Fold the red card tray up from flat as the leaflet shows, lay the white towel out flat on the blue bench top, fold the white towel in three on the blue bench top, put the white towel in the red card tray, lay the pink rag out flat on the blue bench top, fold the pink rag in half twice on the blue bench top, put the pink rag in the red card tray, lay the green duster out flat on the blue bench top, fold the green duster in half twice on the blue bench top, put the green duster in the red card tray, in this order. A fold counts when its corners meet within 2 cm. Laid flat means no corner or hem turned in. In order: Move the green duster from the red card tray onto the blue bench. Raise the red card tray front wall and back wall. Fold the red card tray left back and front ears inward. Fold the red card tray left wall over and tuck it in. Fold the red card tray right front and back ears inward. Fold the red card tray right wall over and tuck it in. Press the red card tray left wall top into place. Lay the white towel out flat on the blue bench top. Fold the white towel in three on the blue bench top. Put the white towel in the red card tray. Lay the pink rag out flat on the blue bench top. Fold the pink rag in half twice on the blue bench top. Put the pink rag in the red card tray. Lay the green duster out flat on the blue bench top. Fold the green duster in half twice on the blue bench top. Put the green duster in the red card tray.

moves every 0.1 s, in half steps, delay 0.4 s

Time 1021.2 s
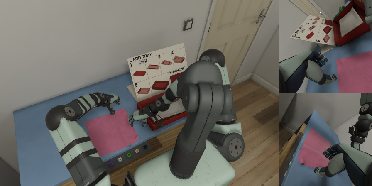C545 R498703393489599507401488505046t513510605i518569605m503569605r489569602e568600387 L464702421501599513455512411046t512490604i518431605m503431605r489431602e438619334

R484490520499530504500t500499500i500501500r500501500 L470494456504472499500t500501500r500499500
R479494522501530504500 L470498454502472500500
R478494520501530504500t500499500i500501500m500501500 L470498454502472500500t500501500i500499500m500499500r500499500
R478494520501530504500 L469496452504472499500e482494463
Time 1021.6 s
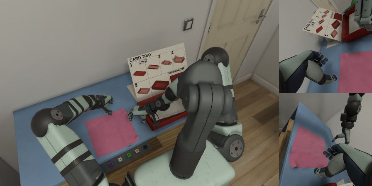C545 R497698396487599509405485528048t513509605i518570605m503570605r489570602e566595382 L456696414501599515474515404047t512491604i518431605m503430605r489430602e434613325

R478494520501530504500t500499500r500501500 L469496452504472499500t500501500r500499500
R480494519499532502500 L472496453502472500500
R480492519499532504500t500499500i500501500m500501500 L474496455502472500500t500501500i500499500m500499500r500499500
R483494521501530504500 L474494455501472498500
